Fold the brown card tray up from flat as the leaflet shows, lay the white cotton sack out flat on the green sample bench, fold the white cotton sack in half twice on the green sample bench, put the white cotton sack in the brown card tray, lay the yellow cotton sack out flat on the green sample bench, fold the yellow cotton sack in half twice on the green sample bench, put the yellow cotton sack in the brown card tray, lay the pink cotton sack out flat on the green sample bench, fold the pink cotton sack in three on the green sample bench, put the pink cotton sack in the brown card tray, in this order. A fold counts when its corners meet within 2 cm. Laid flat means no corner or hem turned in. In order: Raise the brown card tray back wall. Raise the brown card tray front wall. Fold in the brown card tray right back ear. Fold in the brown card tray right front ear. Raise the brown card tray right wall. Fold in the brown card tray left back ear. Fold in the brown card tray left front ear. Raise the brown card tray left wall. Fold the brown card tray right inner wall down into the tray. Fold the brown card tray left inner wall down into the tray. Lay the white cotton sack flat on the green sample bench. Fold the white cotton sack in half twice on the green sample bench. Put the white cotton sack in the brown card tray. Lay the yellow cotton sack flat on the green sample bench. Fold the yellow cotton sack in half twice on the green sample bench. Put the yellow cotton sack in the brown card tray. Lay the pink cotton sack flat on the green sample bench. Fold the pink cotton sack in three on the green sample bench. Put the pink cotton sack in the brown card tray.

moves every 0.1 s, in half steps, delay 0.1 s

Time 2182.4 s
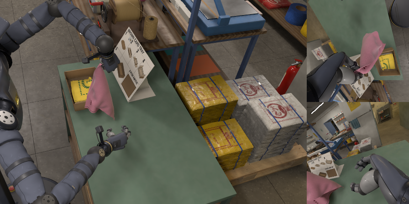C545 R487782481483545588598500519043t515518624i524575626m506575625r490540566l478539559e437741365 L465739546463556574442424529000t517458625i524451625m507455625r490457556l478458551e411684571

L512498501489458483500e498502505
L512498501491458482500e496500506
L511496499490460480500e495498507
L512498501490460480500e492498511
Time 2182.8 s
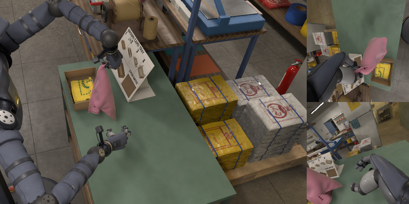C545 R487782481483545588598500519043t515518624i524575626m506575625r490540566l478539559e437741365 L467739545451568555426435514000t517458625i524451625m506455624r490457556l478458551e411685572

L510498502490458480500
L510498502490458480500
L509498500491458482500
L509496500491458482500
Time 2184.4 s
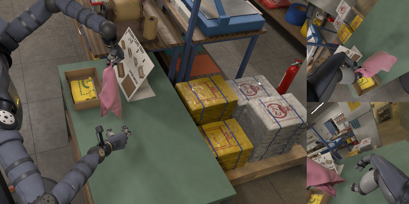C545 R487782481483545588598500519043t515518624i524575626m506575625r490540566l478539559e437741365 L472739544455589506416460464000t517458625i525450626m506456624r490457556l478458551e406684578

hold
hold
hold
hold
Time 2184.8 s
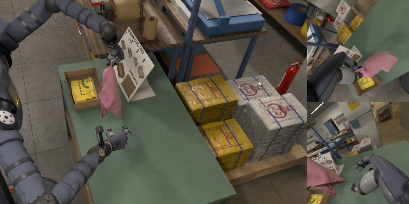C545 R487782481483545588598500519043t515518624i524575626m506575625r490540566l478539559e437741365 L472739544455589506416460464000t517458625i525450626m506456624r490457556l478458551e406684578

hold
hold
hold
hold
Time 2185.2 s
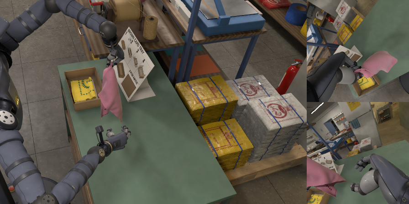C545 R487782481483545588598500519043t515518624i524575626m506575625r490540566l478539559e437741365 L472739544455589506416459464000t517458625i525450626m506456624r490457556l478458551e406684578

hold
hold
hold
hold
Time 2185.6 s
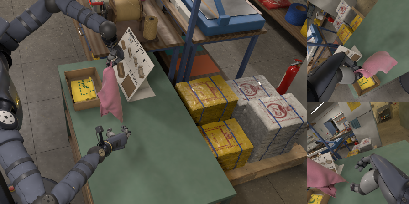C545 R487782481483545588598500519043t515518624i524575626m506575625r490540566l478539559e437741365 L472739544455589506416459464000t517458625i525450626m506456624r490457556l478458551e406684578

hold
hold
hold
hold
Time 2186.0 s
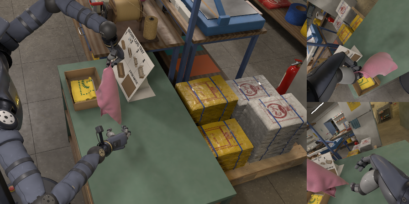C545 R487782481483545588598500519043t515518624i524575626m506575625r490540566l478539559e437741365 L472739544455589506416459464000t517458625i525450626m506456624r490457556l478458551e406684578

hold
hold
hold
hold
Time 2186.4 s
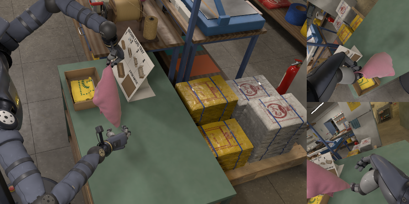C545 R487782481483545588598500519043t515518624i524575626m506575625r490540566l478539559e437741365 L472739544455589506416460464000t517458625i525450626m506456624r490457556l478458551e406684578

hold
hold
hold
hold
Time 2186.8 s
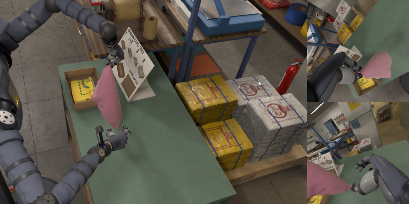C545 R487782481483545588598500519043t515518624i524575626m506575625r490540566l478539559e437741365 L472739544455589506416460464000t517458625i525450626m506456624r490457556l478458551e406684578

hold
hold
hold
hold
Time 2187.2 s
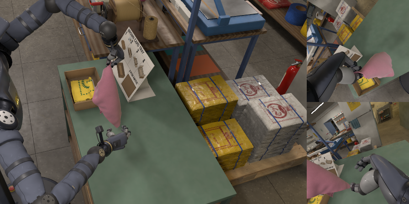C545 R487782481483545588598500519043t515518624i524575626m506575625r490540566l478539559e437741365 L472739544455589506416460464000t517458625i525450626m506456624r490457556l478458551e406684578

hold
hold
hold
hold
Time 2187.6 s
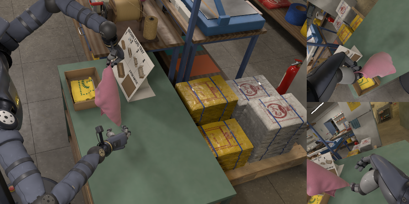C545 R487782481483545588598500519043t515518624i524575626m506575625r490540566l478539559e437741365 L472739544455589506416460464000t517458625i525450626m506456624r490457556l478458551e406684578

hold
hold
hold
hold
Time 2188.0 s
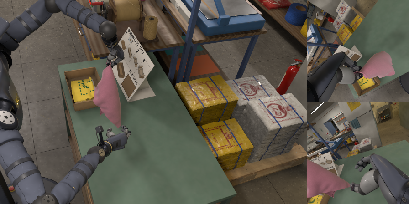C545 R487782481483545588598500519043t515518624i524575626m506575625r490540566l478539559e437741365 L472739544455589506416460464000t517458625i525450626m506456624r490457556l478458551e406684578

hold
hold
hold
hold
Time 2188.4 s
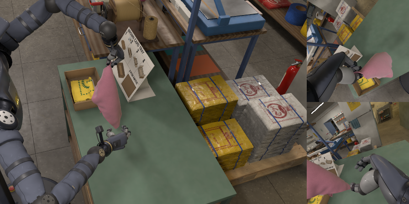C545 R487782481483545588598500519043t515518624i524575626m506575625r490540566l478539559e437741365 L472739544455589506416460464000t517458625i525450626m506456624r490457556l478458551e406684578

hold
hold
hold
hold
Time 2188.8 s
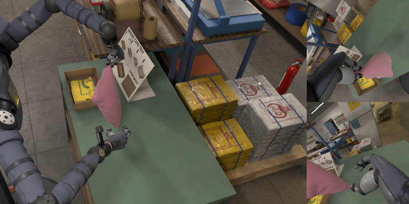C545 R487782481483545588598500519043t515518624i524575626m506575625r490540566l478539559e437741365 L472739544455589506416460464000t517458625i525450626m506456624r490457556l478458551e406684578

hold
hold
hold
hold
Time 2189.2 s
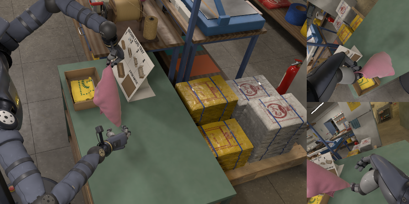C545 R487782481483545588598500519043t515518624i524575626m506575625r490540566l478539559e437741365 L472739544455589506416460464000t517458625i525450626m506456624r490457556l478458551e406684578

hold
hold
hold
hold
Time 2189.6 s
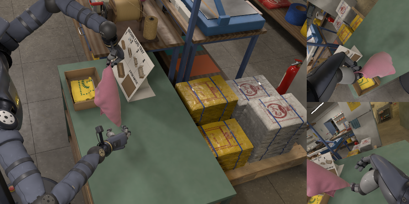C545 R487782481483545588598500519043t515518624i524575626m506575625r490540566l478539559e437741365 L472739544455589506416460464000t517458625i525450626m506456624r490457556l478458551e406684578

hold
hold
hold
hold
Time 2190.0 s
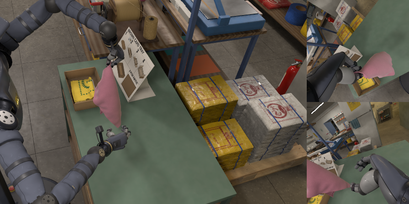C545 R487782481483545588598500519043t515518624i524575626m506575625r490540566l478539559e437741365 L472739544455589506416460464000t517458625i525450626m506456624r490457556l478458551e406684578

hold
hold
hold
hold
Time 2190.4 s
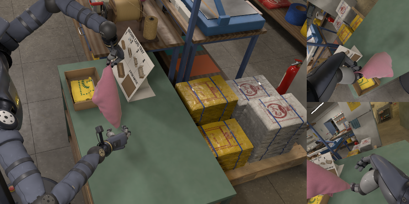C545 R487782481483545588598500519043t515518624i524575626m506575625r490540566l478539559e437741365 L472739544455589506416460464000t517458625i525450626m506456624r490457556l478458551e406684578

hold
hold
L502500499499496498500
L503500501500492496500
L505500502501484493500
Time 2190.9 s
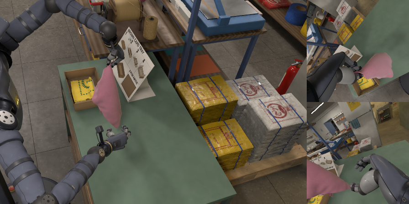C545 R487782481483545588598500519043t515518624i524575626m506575625r490540566l478539559e437741365 L472739544455589505416460463000t517458625i525450626m506456624r490457556l478458551e406684578

L508500503502478490500
L510500502501472488500
L510500502501468488500
L513502503501466488500e500490491
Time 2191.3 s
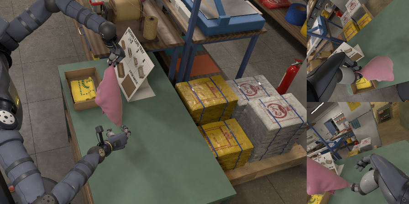C545 R487782481483545588598500519043t515518624i524575626m506575625r490540566l478539559e437741365 L474739544462592498422467448000t517458625i525450626m506456624r490457556l478458551e405683577

L513502503502466486500
L513500503502468486500
L511500503502468486500
L511502503502466486500
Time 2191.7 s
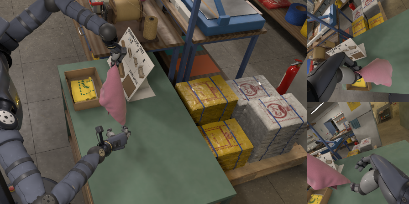C545 R487782481483545588598500519043t515518624i524575626m506575625r490540566l478539559e437741365 L477740544473596491434474429000t517458625i525450626m506456624r490457556l478458551e406681576

L510504502502466486500
L509504500502468486500
L507504501502468486500e503492487
L507506501502466486500
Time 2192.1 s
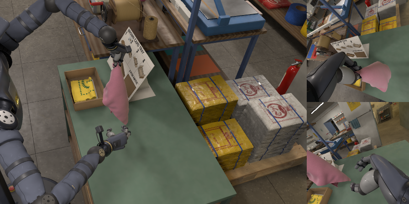C545 R487782481483545588598500519043t515518624i524575626m506575625r490540566l478539559e437741365 L480741544487598487451482415000t517458625i525450626m506456624r490457556l478458551e406681574

L507506501502466486500
L505508502504468487500
L505508502504468487500
L507508501502468486500
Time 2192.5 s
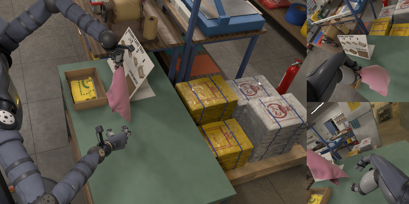C545 R487782481483545588598500519043t515518624i524575626m506575625r490540566l478539559e437741365 L482743545500599487473488405000t517458625i525450626m506457624r490457556l478458551e408680571

L507508501502470486500e508496485
L505514502501474488500
L503520501502480490500
L502528499502488495500
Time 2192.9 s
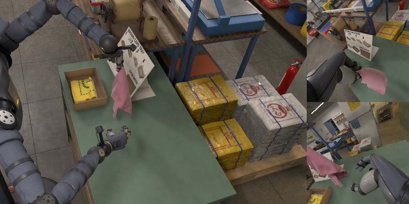C545 R487782481483545588598500519043t515518624i524575626m506575625r490540566l478539559e437741365 L484745545513599489493490401000t517458625i525450626m506457624r490457556l478458551e409680568

L500532500501494497500e512522505
L500534500501496497500e512532514
L500534500500496496500
L500532500
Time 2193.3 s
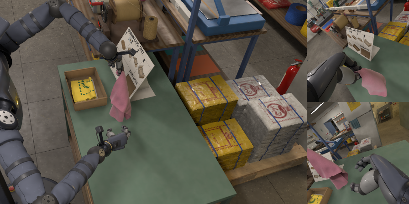C545 R487782481483545588598500519043t515518624i524575626m506575625r490540566l478539559e437741365 L484752545516598491497491400000t517458625i525450626m506457624r490457556l478458551e412684569

L498526501499498498500
L498518501
L498512501
hold
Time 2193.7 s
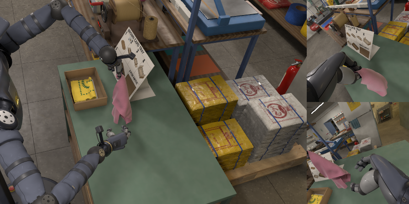C545 R487782481483545588598500519043t515518624i524575626m506575625r490540566l478539559e437741365 L484757545517598491498491400000t517458625i525450626m506457624r490457556l478458551e413687570

hold
hold
hold
hold
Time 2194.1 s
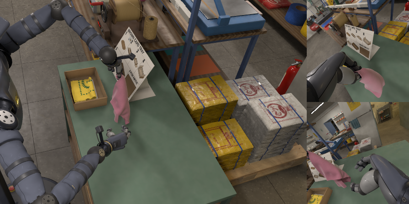C545 R487782481483545588598500519043t515518624i524575626m506575625r490540566l478539559e437741365 L484758545517598491498491400000t517458625i525450626m506457624r490457556l478458551e413688570

hold
hold
hold
hold
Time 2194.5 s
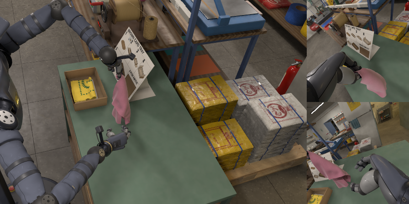C545 R487782481483545588598500519043t515518624i524575626m506575625r490540566l478539559e437741365 L484758545517598491498491400000t517458625i525450626m506457624r490457556l478458551e413688570

hold
hold
hold
hold
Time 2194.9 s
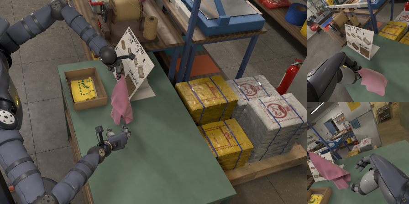C545 R487782481483545588598500519043t515518624i524575626m506575625r490540566l478539559e437741365 L484758545517598491498491400000t517458625i525450626m506457624r490457556l478458551e413688570

hold
hold
hold
hold
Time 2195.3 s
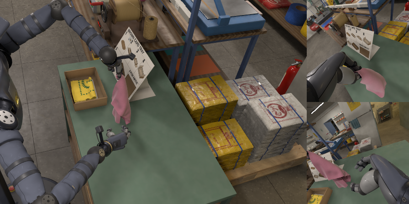C545 R487782481483545588598500519043t515518624i524575626m506575625r490540566l478539559e437741365 L484758545517598491498491400000t517458625i525450626m506457624r490457556l478458551e413688570

hold
hold
hold
hold
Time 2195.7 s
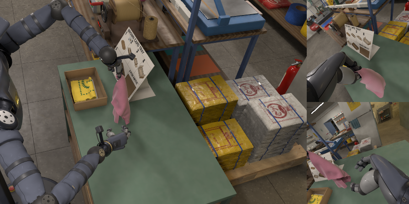C545 R487782481483545588598500519043t515518624i524575626m506575625r490540566l478539559e437741365 L484758545517598491498491400000t517458625i525450626m506457624r490457556l478458551e413688570

hold
hold
hold
hold
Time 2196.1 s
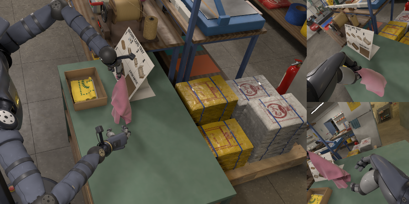C545 R487782481483545588598500519043t515518624i524575626m506575625r490540566l478539559e437741365 L484758545517598491498491400000t517458625i525450626m506457624r490457556l478458551e413688570

hold
hold
hold
hold
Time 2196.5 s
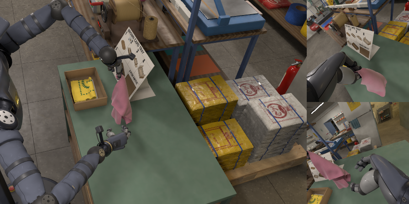C545 R487782481483545588598500519043t515518624i524575626m506575625r490540566l478539559e437741365 L484758545517598491498491400000t517458625i525450626m506457624r490457556l478458551e413688570

hold
hold
hold
hold
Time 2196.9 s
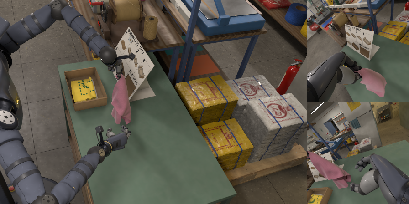C545 R487782481483545588598500519043t515518624i524575626m506575625r490540566l478539559e437741365 L484758545517598491498491400000t517458625i525450626m506457624r490457556l478458551e413688570

hold
hold
hold
hold
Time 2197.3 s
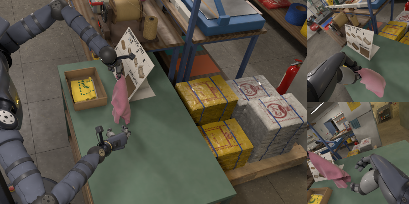C545 R487782481483545588598500519043t515518624i524575626m506575625r490540566l478539559e437741365 L484758545517598491498491400000t517458625i525450626m506457624r490457556l478458551e413688570

L500506500
L499514498
L499522498
L500528500
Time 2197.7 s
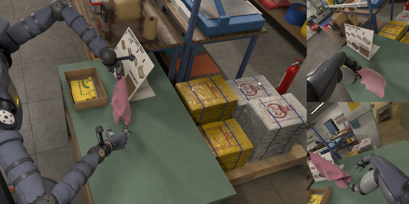C545 R487782481483545588598500519043t515518624i524575626m506575625r490540566l478539559e437741365 L484760545517598491498491400000t517458625i525450626m506457624r490457556l478458551e414688570

L500530500e508532512
L500528500
L501524502
L500516500
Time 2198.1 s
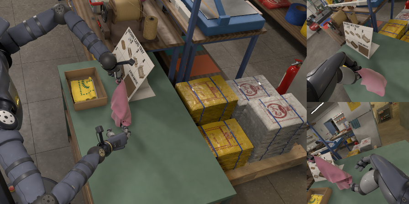C545 R487782481483545588598500519043t515518624i524575626m506575625r490540566l478539559e437741365 L484766545517598491498491400000t517458625i525450626m506457624r490457556l478458551e415694572

L498508501
hold
L500500500
L500500500
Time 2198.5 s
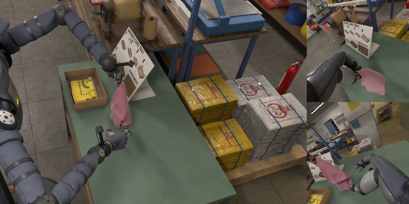C545 R487782481483545588598500519043t515518624i524575626m506575625r490540566l478539559e437741365 L484768545517598491498491400000t517458625i525450626m506457624r490457556l478458551e416695572

hold
hold
hold
hold
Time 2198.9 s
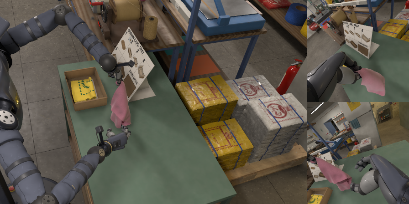C545 R487782481483545588598500519043t515518624i524575626m506575625r490540566l478539559e437741365 L484768545517598491498491400000t517458625i525450626m506457624r490457556l478458551e416695572

hold
hold
hold
hold
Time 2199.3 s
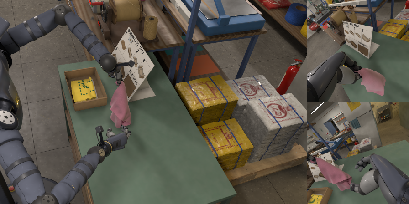C545 R487782481483545588598500519043t515518624i524575626m506575625r490540566l478539559e437741365 L484768545517598491498491400000t517458625i525450626m506457624r490457556l478458551e416695572

hold
hold
hold
hold
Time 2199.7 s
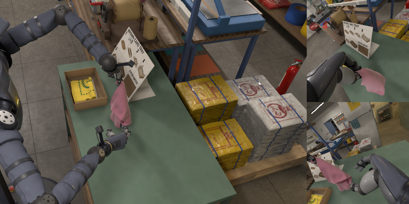C545 R487782481483545588598500519043t515518624i524575626m506575625r490540566l478539559e437741365 L484768545517598491498491400000t517458625i525450626m506457624r490457556l478458551e416695572

hold
hold
hold
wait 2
L498494501497496499500
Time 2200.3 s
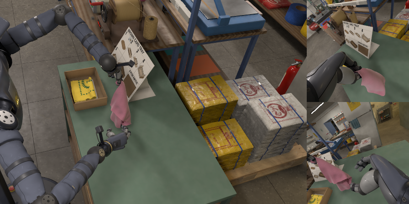C545 R487782481483545588598500519043t515518624i524575626m506575625r490540566l478539559e437741365 L484768545517598491498491400000t517458625i525450626m506457624r490457556l478458551e416695572

L496490502494494501500
L496480505488490504500
L496472505484488508500
L494466505479484508500
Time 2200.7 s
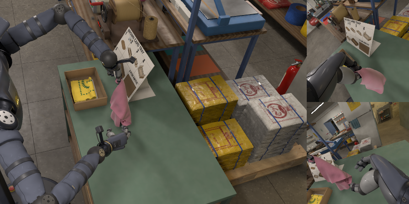C545 R487782481483545588598500519043t515518624i524575626m506575625r490540566l478539559e437741365 L484765545516598485504485401000t517458625i525450626m506457624r490457556l478458551e415695573

L492462506476482510500
L491462509474480511500
L491466509473480509500
L490472507474482506500
